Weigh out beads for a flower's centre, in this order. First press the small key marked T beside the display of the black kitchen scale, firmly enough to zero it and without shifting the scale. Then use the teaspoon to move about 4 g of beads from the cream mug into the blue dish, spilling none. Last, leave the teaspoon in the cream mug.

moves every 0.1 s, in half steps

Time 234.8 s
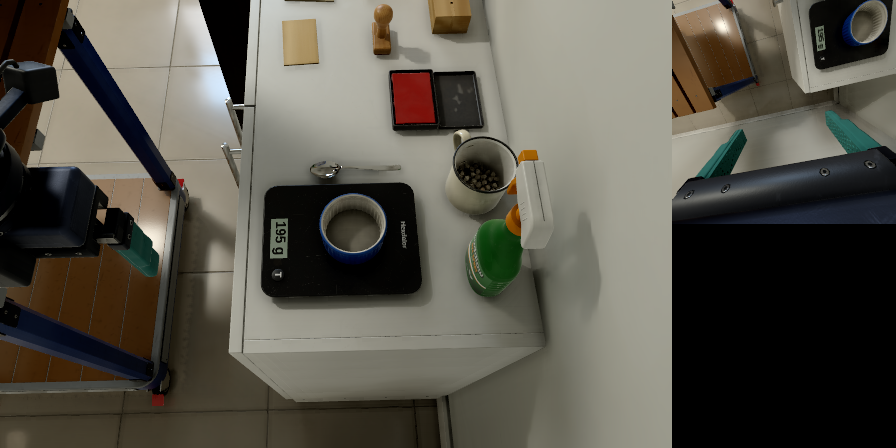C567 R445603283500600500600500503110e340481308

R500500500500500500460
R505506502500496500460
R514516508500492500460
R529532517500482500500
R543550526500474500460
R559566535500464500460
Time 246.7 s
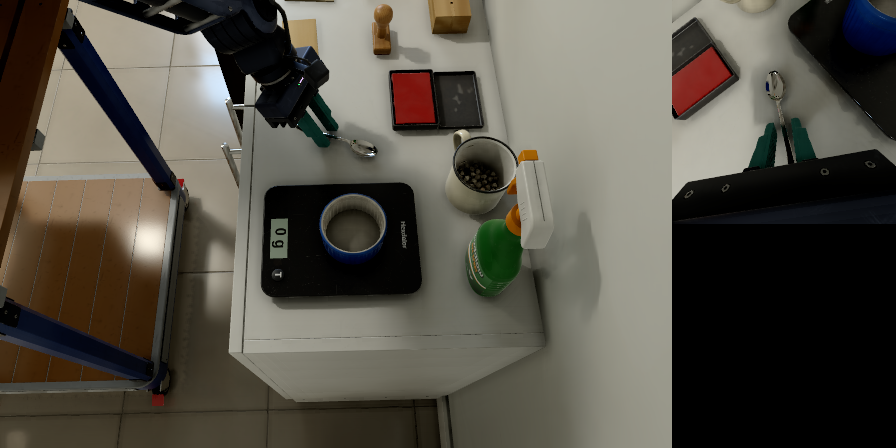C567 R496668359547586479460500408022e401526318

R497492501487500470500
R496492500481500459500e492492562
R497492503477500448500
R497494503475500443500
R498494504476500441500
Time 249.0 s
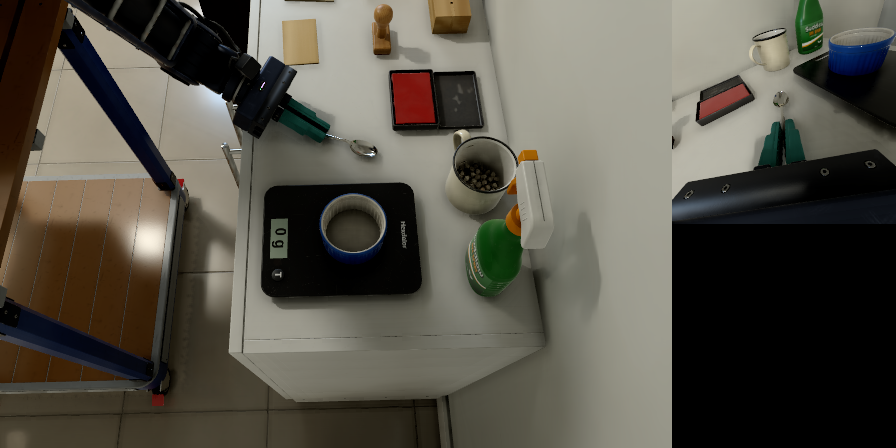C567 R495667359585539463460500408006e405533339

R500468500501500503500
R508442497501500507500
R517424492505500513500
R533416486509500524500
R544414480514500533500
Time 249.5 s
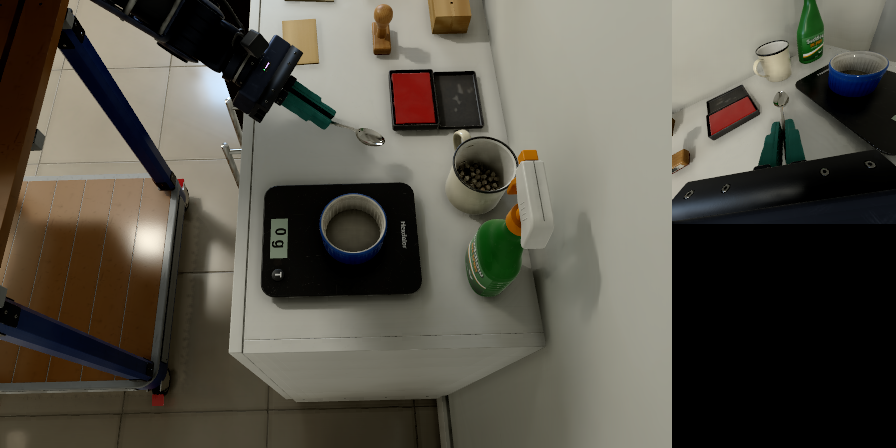C567 R498655358581547464460499408006e399524336

R554418476517498540500
R560422474520498544500
R564428474520498544500
R566432475520498544500
R570436474521498542500
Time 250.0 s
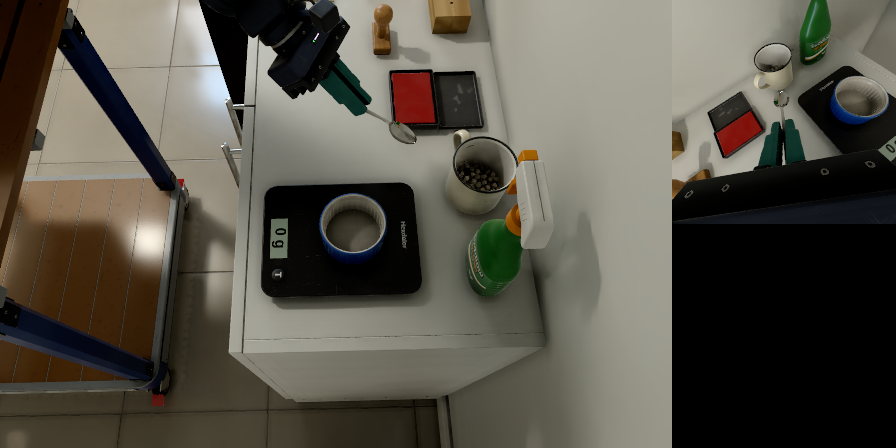C567 R510640352562573472460499408006e391514325

R572442471521498542500
R572448471520496544500
R573454469520496544500
R576460468520496544500
R576466466520498544500
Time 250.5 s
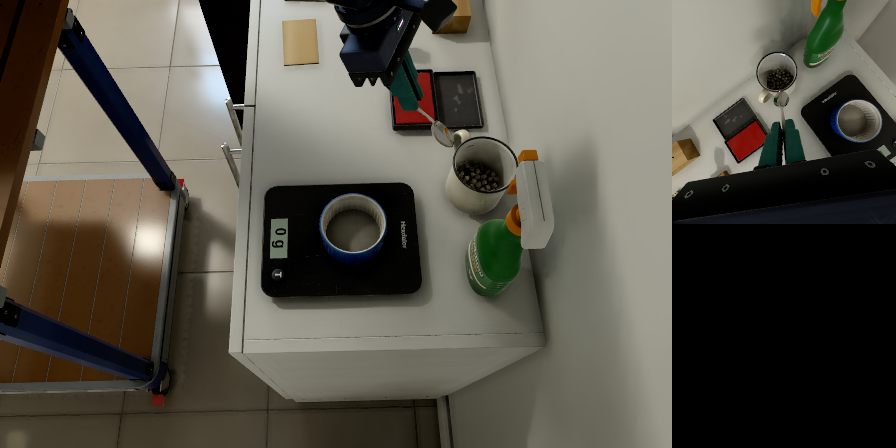C567 R525630346538591484462499408006e399524306

R576472466518498543500
R573480469516498542500
R562486475515498535500
R546492481512498527500
R528498486
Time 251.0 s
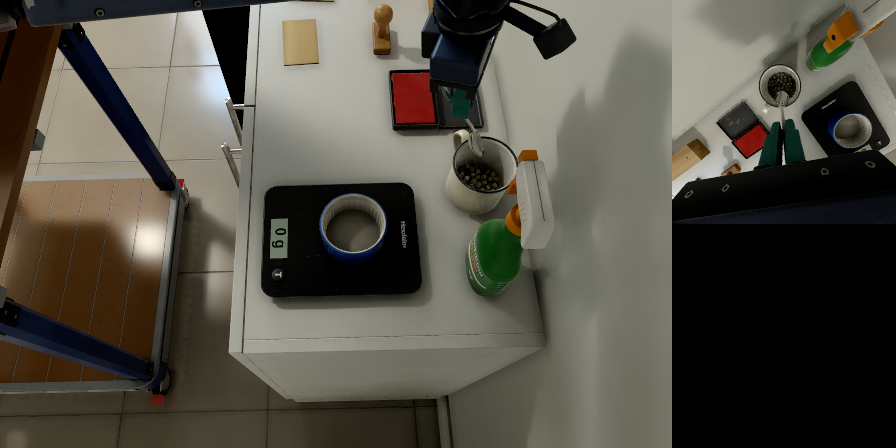C567 R537626341515599494463500407006e413547303

R514504493
R506506496
hold
hold
hold
R503516499503500503500
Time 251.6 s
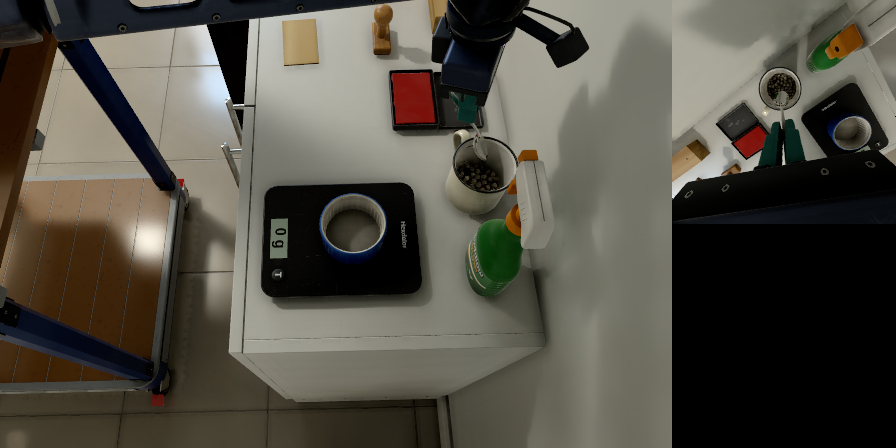C567 R539627340512599495463500407006e415551304

R506534496504500506500
R511558494506498511500
R513570495508498512500
R513572495508498512500
R511566496507500510500
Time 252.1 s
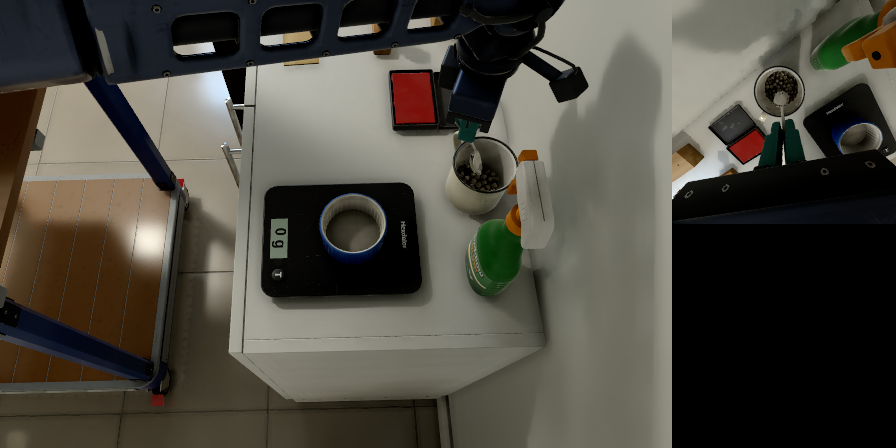C567 R541638339505600499464501407006e419561305

R507558499503500508500
R505554498502500505500
R511542496499500497500
R517534492495500487500
R518524493491500476500
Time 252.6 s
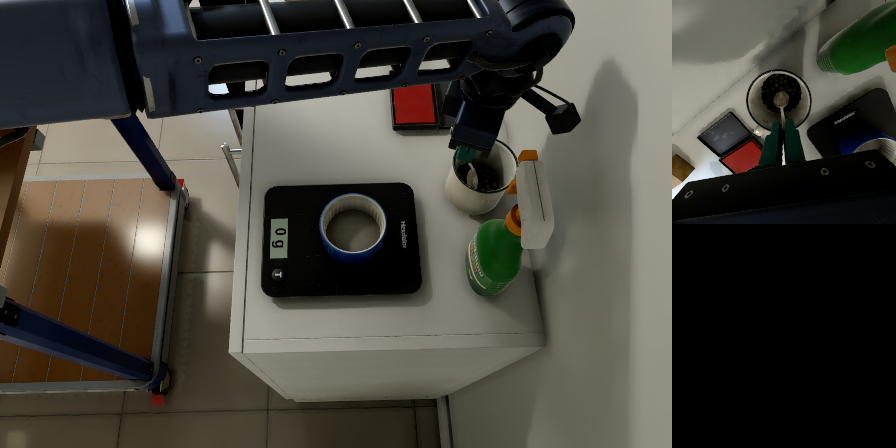C567 R543648338504600500464502407006e422569306

R516520494488500468500
R511516496489500466500e478444475
R505510498489500471500
R498500499491500476500
R495488502490500478500
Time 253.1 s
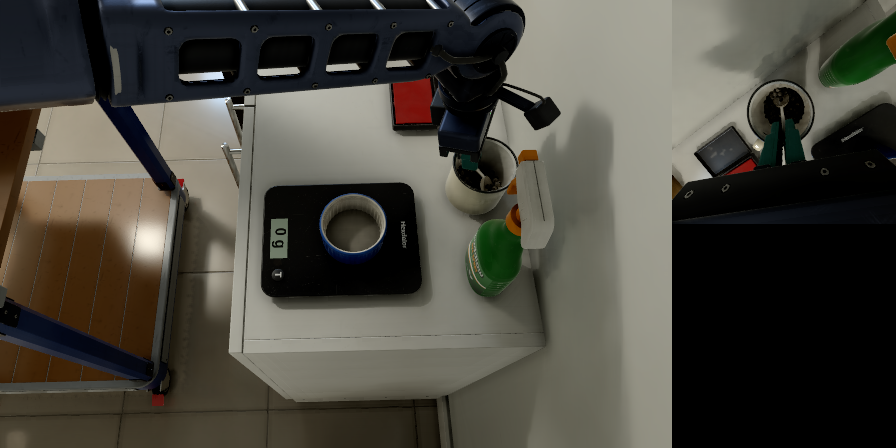C567 R545651338524597492464501407006e418559302

R489484504490500474500
R487484505488500468500
R482486507486500463500
R479488508485500460500
R479492508484500458500
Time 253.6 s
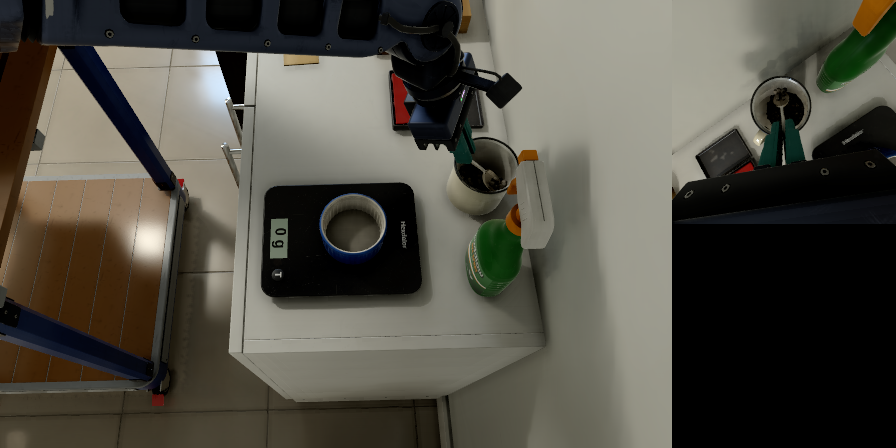C567 R543648339545588484464501407006e411543306

R480494506482500457500
R479496508483498455500
R476496509483498455500
R474498510482500457500e468460615
R471498511484500458500e478476593
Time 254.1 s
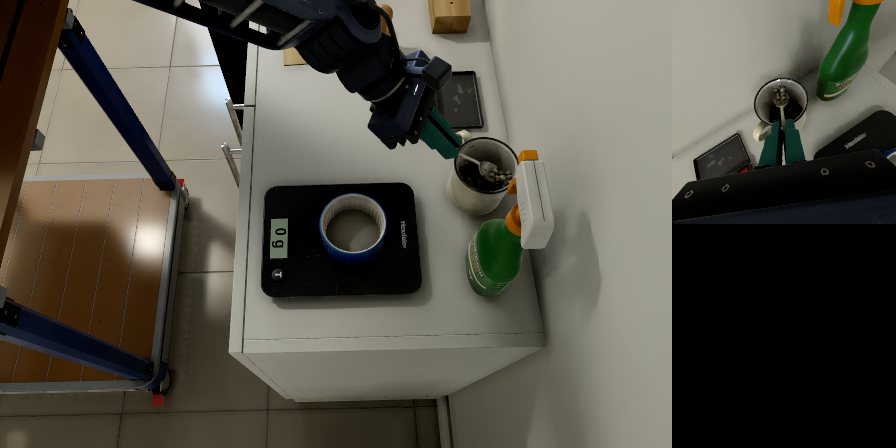C567 R538648340569568474465500406006e404530327

R474500510482500457500
R478498510483500455500
R487498510484500453500
R492498508484500453500
R495500506484498453500
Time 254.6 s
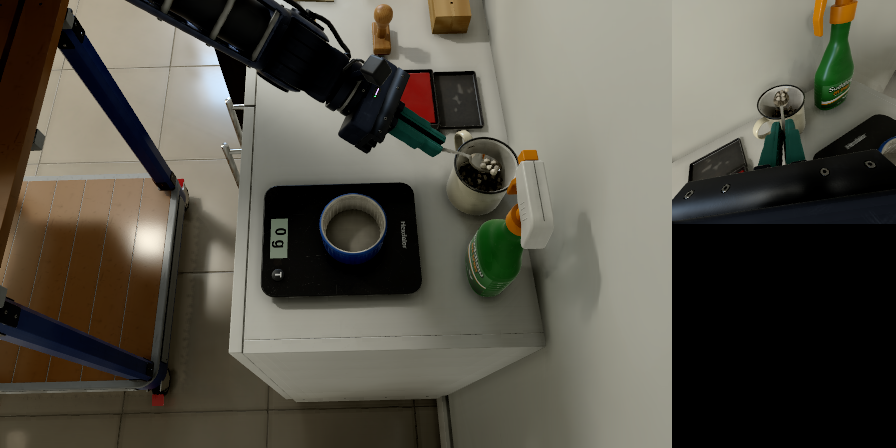C567 R534648341585541467464499407006e404531336

R496502505483498455500
R499502502487498461500
R499502502490500469500
R499502502493500482500
hold
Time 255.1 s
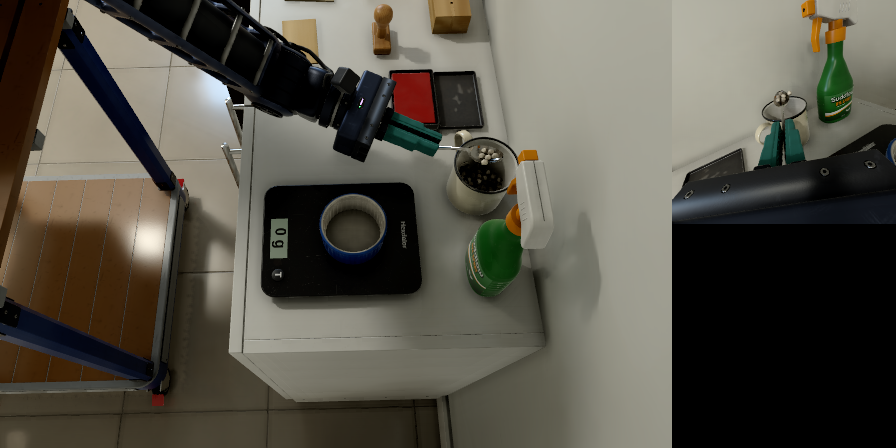C567 R534648342593516466465499406006e408538339

hold
hold
hold
hold
hold
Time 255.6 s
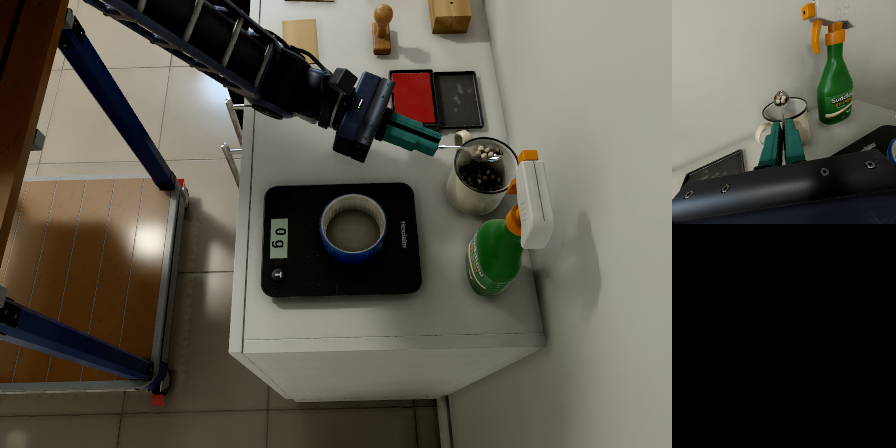C567 R534648342593514465465499406006e408539340

hold
hold
R489498495
R477498492502502501500
R461496485501504503500
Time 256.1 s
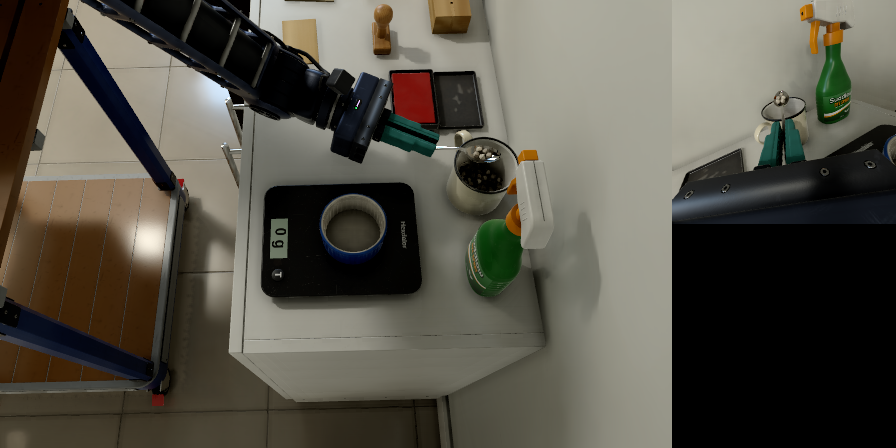C567 R532648342593514465465499406006e408538340

R447494481502504505500
R431492474502506505500
R417492470504506506500
R408496466503508508500
R404498464503508508500
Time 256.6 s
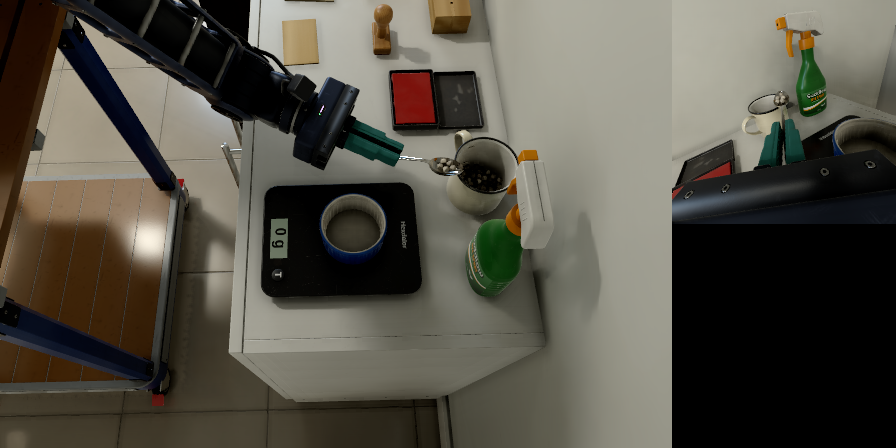C567 R518647337591518462462500408006e403530337

R403502463503508508500
R403504463503508508500
R404506464503508508500
R408508466503508508500
R417508470504508506500
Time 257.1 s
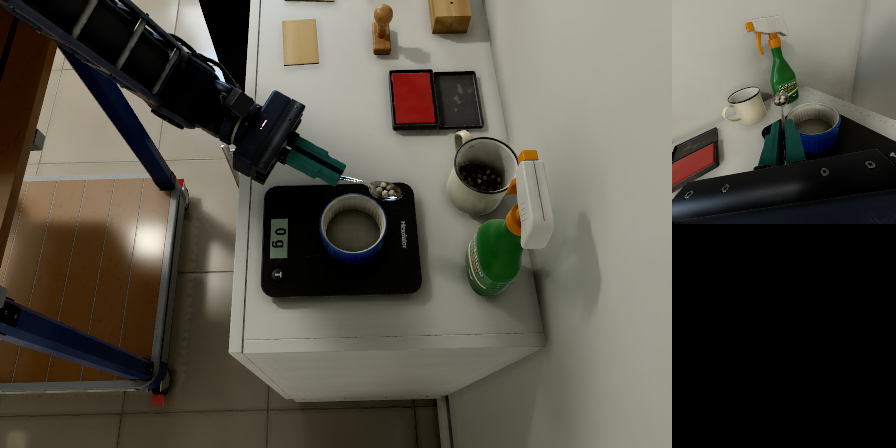C567 R499648329588524458457499410006e396521334

R428510475502506505500e481476498
R444508479503504503500
R459506484501504503500
R476504489
hold
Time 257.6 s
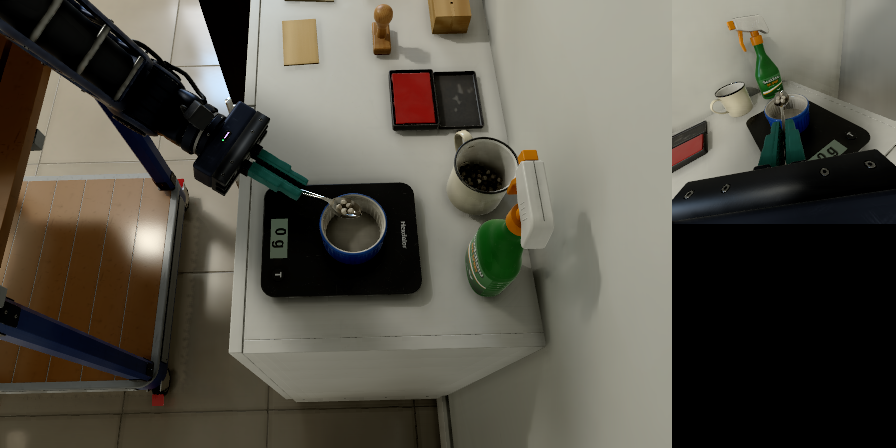C567 R488649325585527456454500411006e394517334

hold
hold
hold
R501498498504500506500
R503498499509500515500
R503496497515500526500
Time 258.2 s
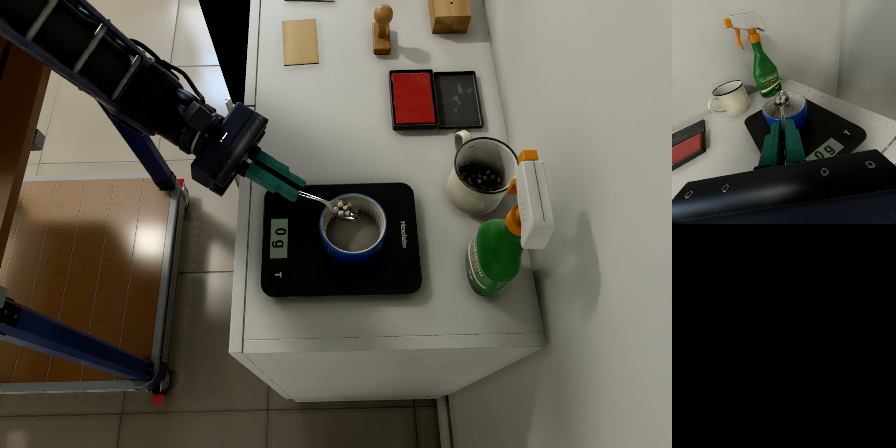C567 R487650325585529456454500411006e393516333

R505494498518500534500
R503492497521500540500
R504492500523500541500
R503490497524500544500
R505490498523500543500
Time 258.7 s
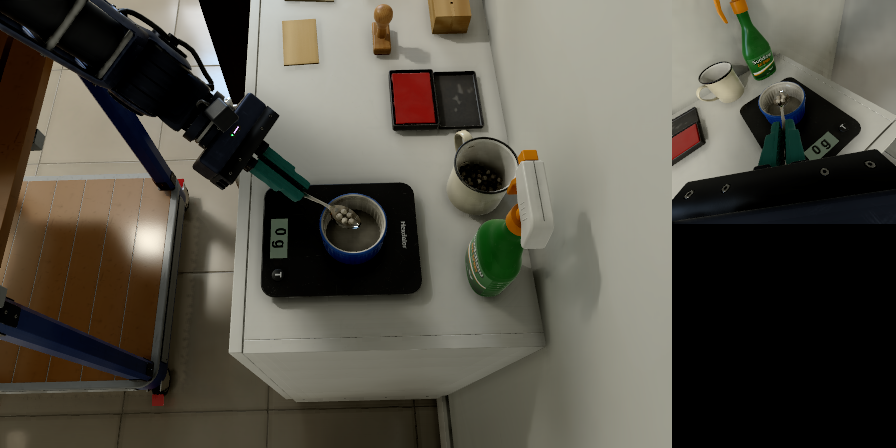C567 R488648324573557461453500412006e384507327

R508488497523498541500
R512486497522498538500
R515486496522500538500e487488459
R516486494521500536500e499498429
R516486494522500538500e509508397
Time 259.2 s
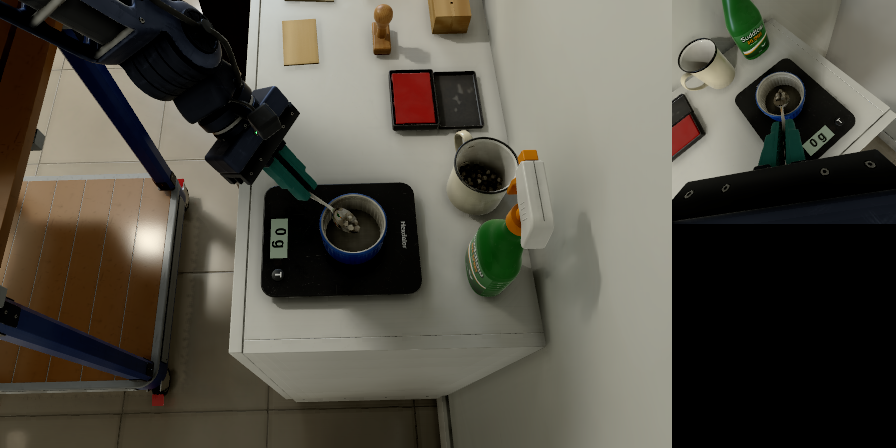C567 R490646323556578471453500412006e380504322

R517486492524498539500
R518484493525498542500
R519484491524498544500
R520484489524500544500
R523484488524500544500
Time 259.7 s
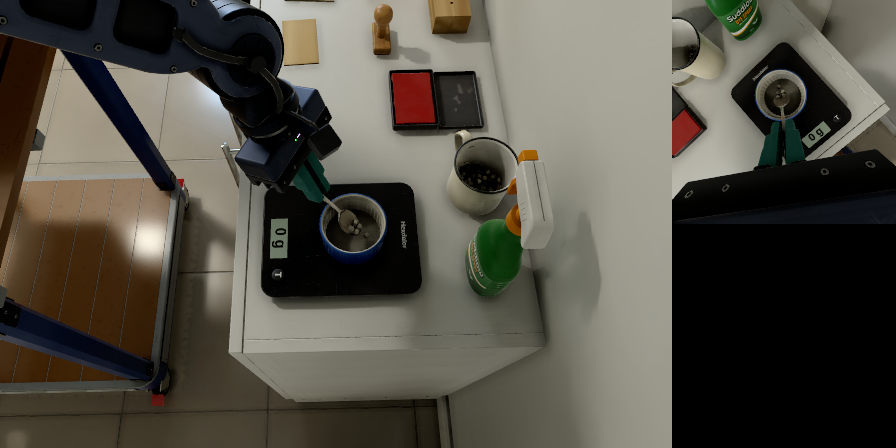C567 R494643321529595486453501412006e384510297

R524484486524500544500
R524484486524500544500
R521484487522500538500
R517486490519500530500
R511490494513500521500
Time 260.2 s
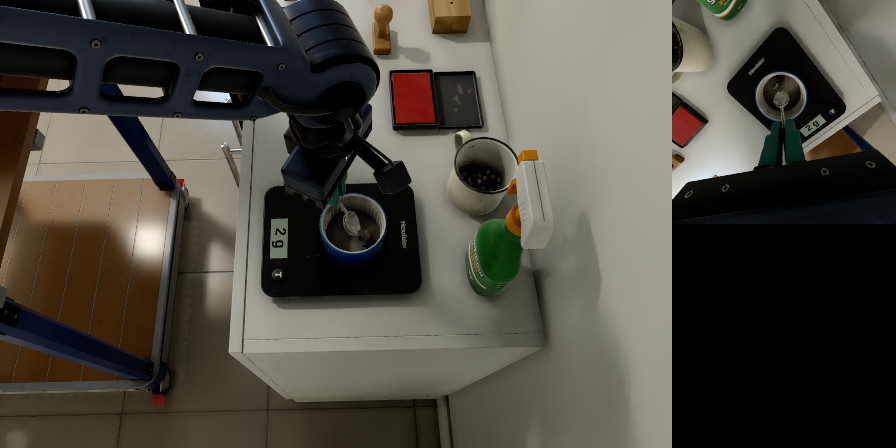C567 R499640319502600501453502412006e393524282

hold
hold
hold
hold
R497486501
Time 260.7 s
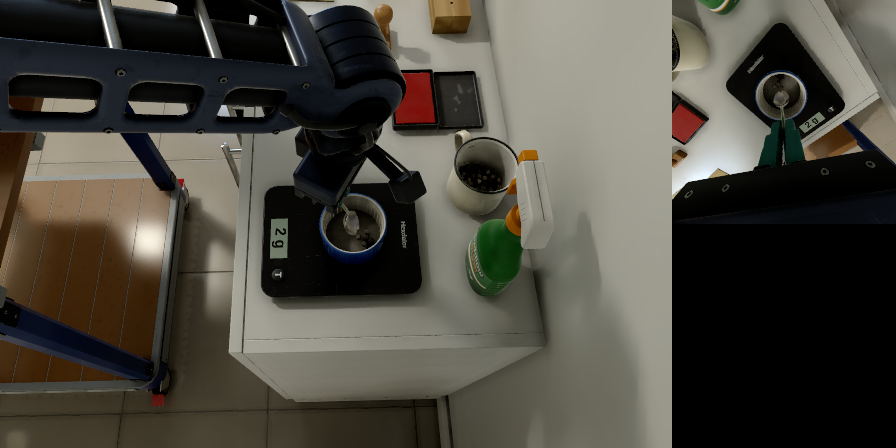C567 R500639319496600504453502412006e394527281

R494470504497500497500
R494446508496498494500
R502434516495498491500
R535442529496496489500
R574462544496494489500
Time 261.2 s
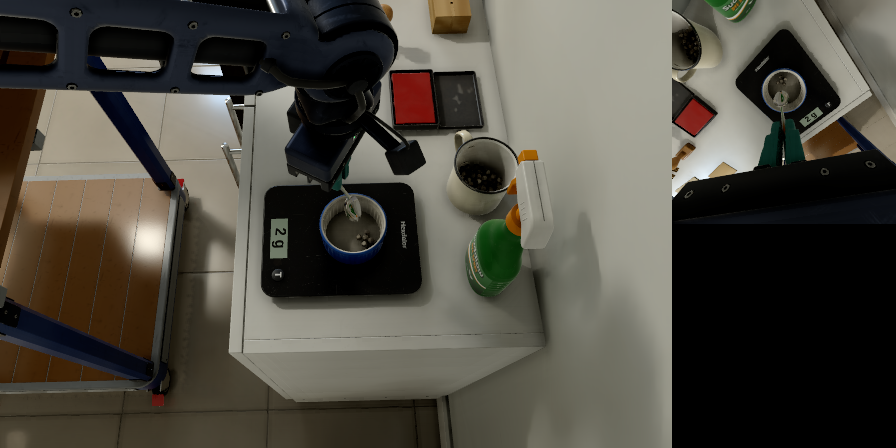C567 R500630321501600502453502412006e391522283

R605482553495490491500
R618490559495490491500
R624492560494490489500
R624494560494490489500
R615494556496490489500
